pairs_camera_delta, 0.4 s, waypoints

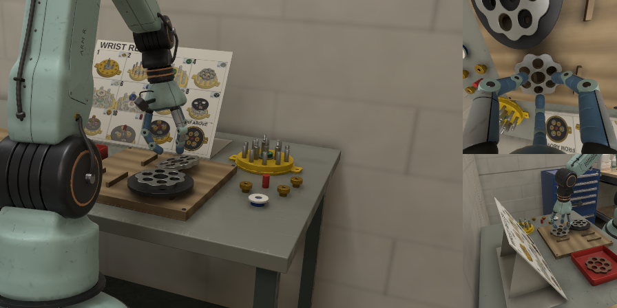R -134 -18 1116, 13 96 24, -57 -13 81, 44, tips 0 -30 146, 26 15 146, -26 15 146. Base. Camera 409, 6 -95 -31

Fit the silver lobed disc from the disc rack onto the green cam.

position x=+5 y=+0 z=+0 rotation rx=+0.0 ry=+0.1 rz=-0.6 grip=-1 thumb thumb_x=+0 thumb_y=+0 thumb_z=+0 index index_x=-1 index_y=-2 index_z=+0 middle middle_x=+1 middle_y=+0 middle_z=+0 | base forward=+0 left=+0 turn_left=+0.0
